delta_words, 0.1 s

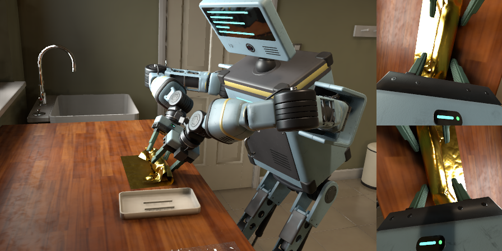R -90 459 1183, -36 76 -54, -81 -54 -22, 59. L -64 460 1083, -59 76 28, 81 55 22, 59. Camera 495, 1 29 96, 100 -4 0

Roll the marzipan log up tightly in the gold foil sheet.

R right 1 down 1 close 3 L down 1 tipaway 0 close 3
